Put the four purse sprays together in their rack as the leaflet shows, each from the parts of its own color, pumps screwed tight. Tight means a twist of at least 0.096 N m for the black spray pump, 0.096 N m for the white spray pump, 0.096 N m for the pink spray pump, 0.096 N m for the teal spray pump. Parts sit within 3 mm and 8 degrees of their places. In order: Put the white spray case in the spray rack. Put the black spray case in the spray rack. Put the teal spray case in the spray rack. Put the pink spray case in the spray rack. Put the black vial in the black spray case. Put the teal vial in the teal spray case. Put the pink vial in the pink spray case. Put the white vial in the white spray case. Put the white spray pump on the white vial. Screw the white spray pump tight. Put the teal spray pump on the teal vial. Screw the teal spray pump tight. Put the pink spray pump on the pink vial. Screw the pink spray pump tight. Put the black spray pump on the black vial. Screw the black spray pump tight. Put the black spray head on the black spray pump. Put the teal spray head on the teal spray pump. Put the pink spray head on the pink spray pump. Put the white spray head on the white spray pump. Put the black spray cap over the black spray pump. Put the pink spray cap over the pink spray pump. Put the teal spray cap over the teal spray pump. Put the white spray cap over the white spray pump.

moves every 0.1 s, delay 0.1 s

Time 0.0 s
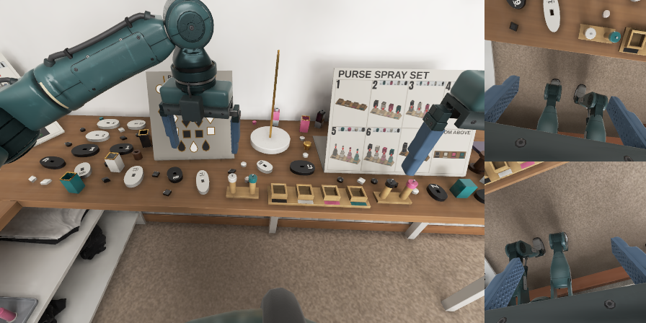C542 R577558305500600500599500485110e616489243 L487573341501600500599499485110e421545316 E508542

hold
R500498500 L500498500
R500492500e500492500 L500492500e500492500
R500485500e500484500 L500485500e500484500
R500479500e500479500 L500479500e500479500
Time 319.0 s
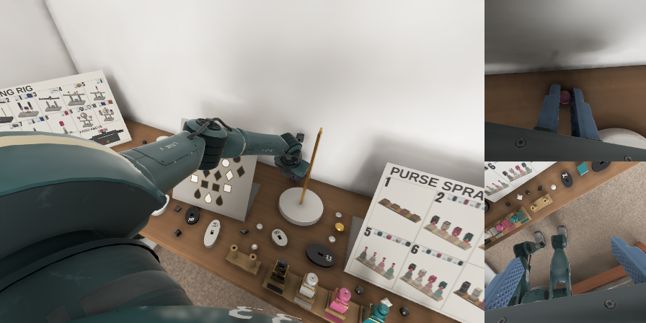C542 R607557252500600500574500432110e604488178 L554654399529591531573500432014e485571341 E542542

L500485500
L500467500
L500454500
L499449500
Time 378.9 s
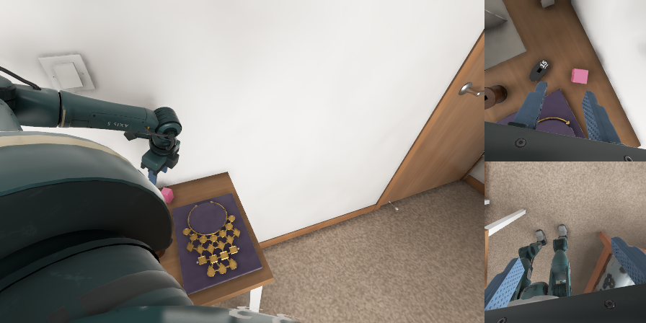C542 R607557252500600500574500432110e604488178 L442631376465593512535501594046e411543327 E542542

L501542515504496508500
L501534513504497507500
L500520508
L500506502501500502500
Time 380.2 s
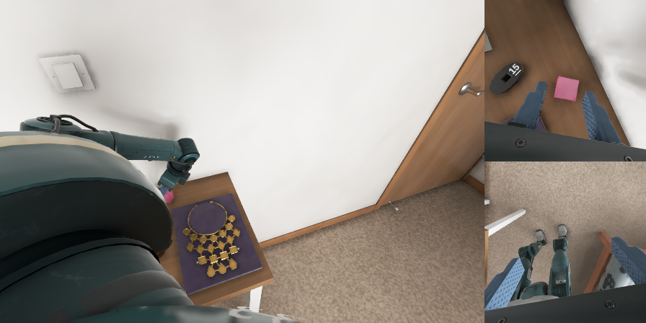C542 R607557252500600500574500432110e604488178 L439653385452587514528500596046e422565332 E542542

L496514503
L500515501
L500516500
L500513500
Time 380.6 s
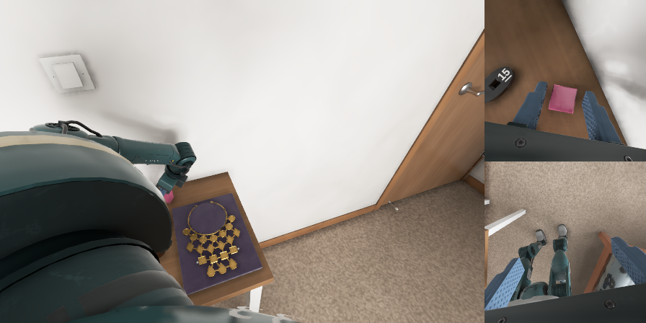C542 R607557252500600500574500432110e604488178 L437659387452587514528500596046e424568332 E542542

L500509500
L500505499
L500502500
hold
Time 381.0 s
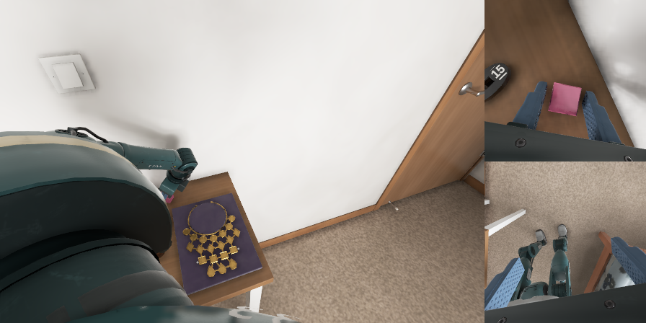C542 R607557252500600500574500432110e604488178 L437663387452587514528500596046e425571332 E542542

hold
L500500500500500500460
L500500500500500500460
L500500500500500500460
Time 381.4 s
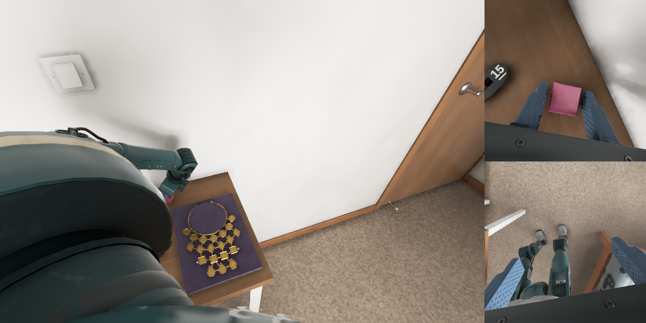C542 R607557252500600500574500432110e604488178 L437663387452587514528500596033e425571332 E542542

L500500500500500500467
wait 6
L499500499
hold
hold
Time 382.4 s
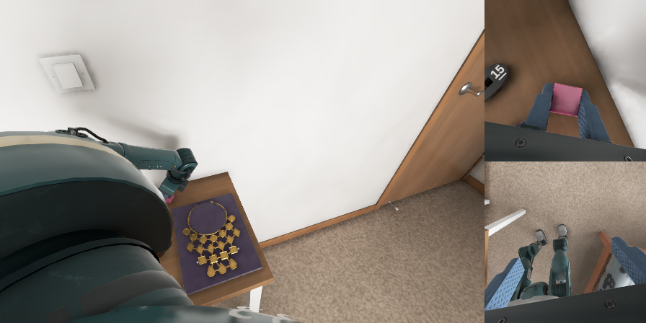C542 R607557252500600500574500432110e604488178 L437663387452587514528500596030e425571332 E542542

hold
L500483500
L500465500
L499454500500499500500
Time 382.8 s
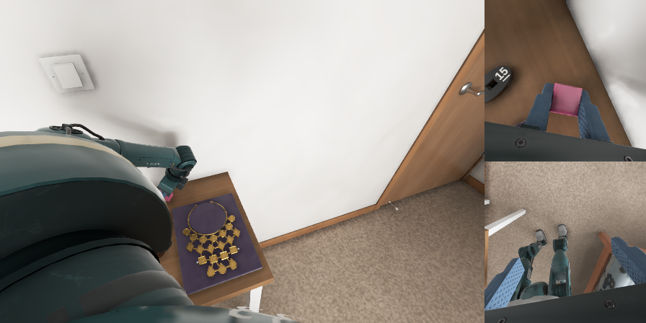C542 R607557252500600500574500432110e604488178 L436658387452587514528499596030e424569331 E542542

L497450497
L492449491500498500500
L486451484499497500500
L482454479499496500500
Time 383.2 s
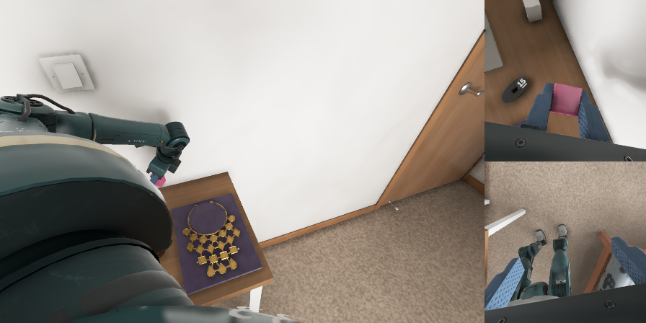C542 R607557252500600500574500432110e604488178 L433634383452587513526499597030e413549329 E542542

L480456477499496500500
L479457476499496500500
L478456475500496501500e485454475
L478456475500496500500
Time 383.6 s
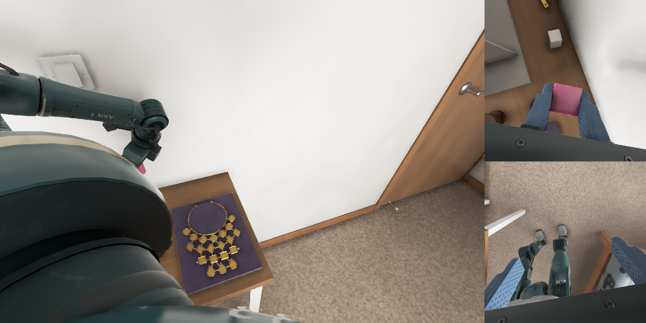C542 R607557252500600500574500432110e604488178 L424614373451587511521499598030e406528320 E542542

L478457476499496500500
L479456476499497500500
L480456477500497500500
L480454477500496500500
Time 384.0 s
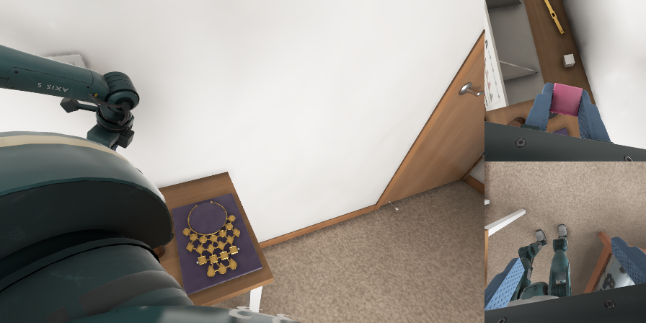C542 R607557252500600500574500432110e604488178 L415595362451587509516499599030e403510305 E542542

L480456478499496500500e496475460
L482459480499497500500
L485466483499498500500
L491480490
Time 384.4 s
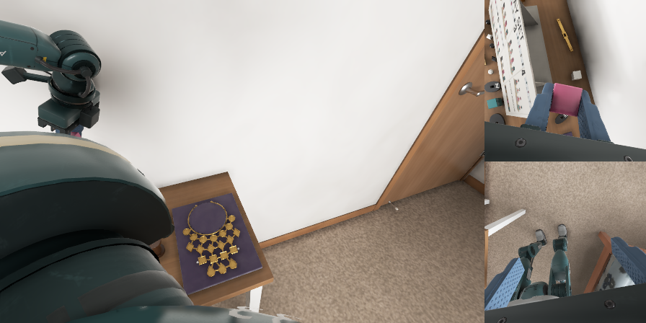C542 R607557252500600500574500432110e604488178 L407577353451587506512500599030e402501289 E542542

L497493497500499500500
L500500501
hold
hold
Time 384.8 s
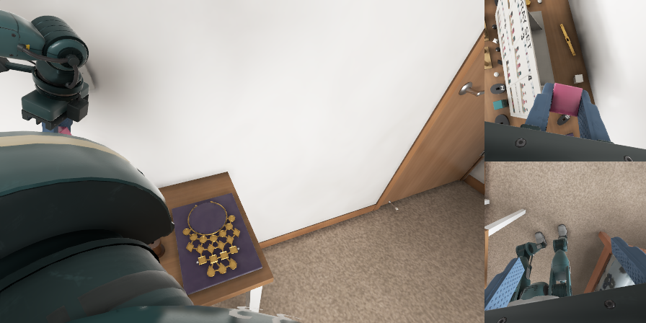C542 R607557252500600500574500432110e604488178 L407576352451587506511500599030e402500287 E542542

hold
B497501505
B488504518
B475507536
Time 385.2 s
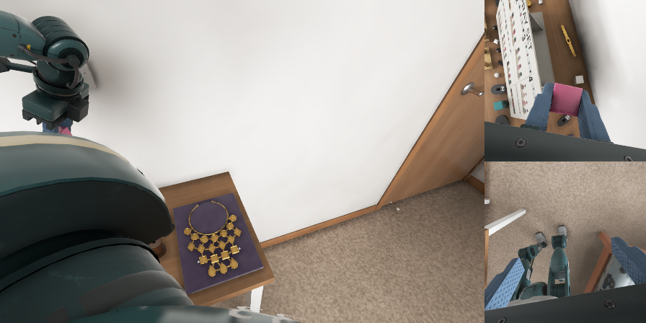C542 R607557252500600500574500432110e604488177 L406576352451587506511500599030e402500288 E542542

B464509551
B458510559
B459510559
B464509553
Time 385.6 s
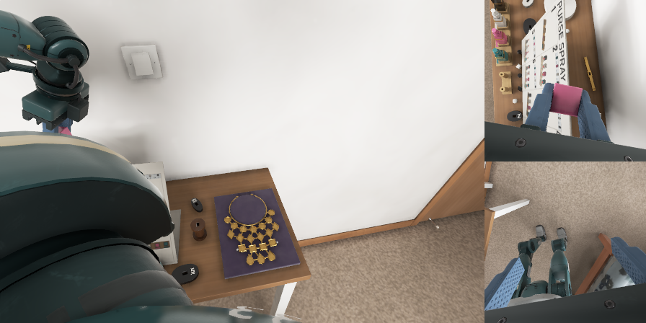C542 R607557252500600500574500432110e605488178 L407576353451587506511500599030e402500288 E542542

B472508541
B485505522
hold
hold
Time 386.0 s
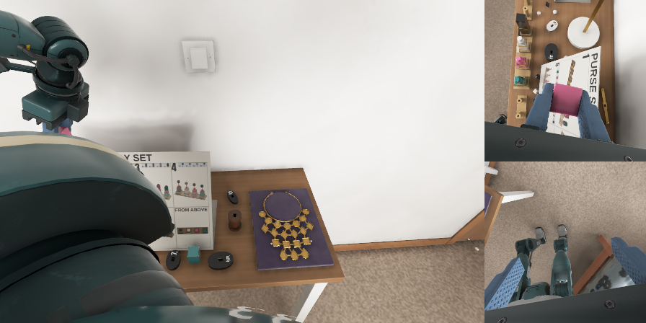C542 R607557252500600500574500432110e605488178 L407576353451587506511500599030e403500288 E542542

L503499501500500501500
hold
hold
hold
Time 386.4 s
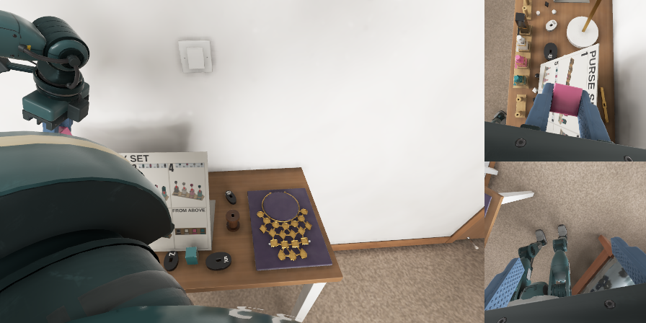C542 R607557252500600500574500432110e604488178 L407576353451587506511500599030e402500288 E542542

hold
hold
hold
L493513491500499500500
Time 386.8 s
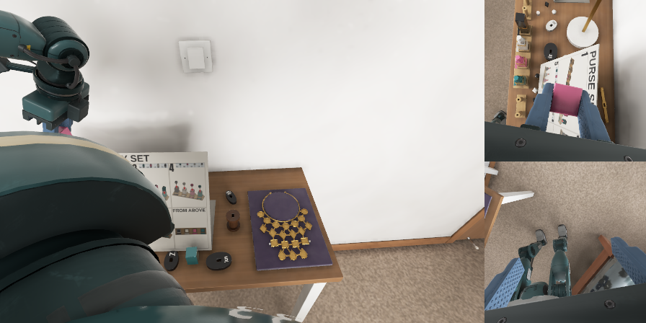C542 R607557252500600500574500432110e604488178 L407576353451587506511500599030e402500288 E542542

L486527483500498500500
L482533479500497500500
L480536476500497500500
L480537475500497500500
